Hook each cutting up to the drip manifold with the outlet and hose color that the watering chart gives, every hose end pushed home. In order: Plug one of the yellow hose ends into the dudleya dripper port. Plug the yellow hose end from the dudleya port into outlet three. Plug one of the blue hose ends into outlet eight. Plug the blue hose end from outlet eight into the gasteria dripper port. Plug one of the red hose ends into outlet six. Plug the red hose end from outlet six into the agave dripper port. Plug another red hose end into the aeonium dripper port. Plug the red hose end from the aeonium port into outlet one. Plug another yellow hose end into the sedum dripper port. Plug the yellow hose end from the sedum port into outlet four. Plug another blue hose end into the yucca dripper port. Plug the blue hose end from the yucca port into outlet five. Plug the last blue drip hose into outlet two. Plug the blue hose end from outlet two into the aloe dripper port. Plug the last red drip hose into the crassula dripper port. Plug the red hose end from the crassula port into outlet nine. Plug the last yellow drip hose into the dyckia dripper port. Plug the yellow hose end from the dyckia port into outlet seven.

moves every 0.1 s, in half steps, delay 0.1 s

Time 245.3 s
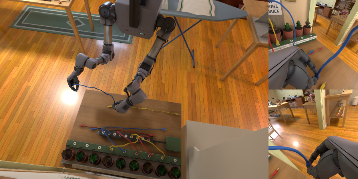C562 R402750387519573434402521496000t515536624i521556625m505545563r488543556l472540550e454758475 L474751357453572550554479581000t510460623i521443625m505455563r488458556l472461551e529741426

R501500498500500500500
hold
hold
hold
hold
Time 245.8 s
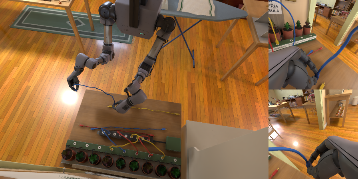C562 R402750387519573434402521496000t515536624i521556625m505545563r488543556l472540550e454758475 L475751357453572550554479581000t510460623i521443625m505455563r488458556l472461551e529741426

hold
B503503502
B511512509
B522523517
B531533525
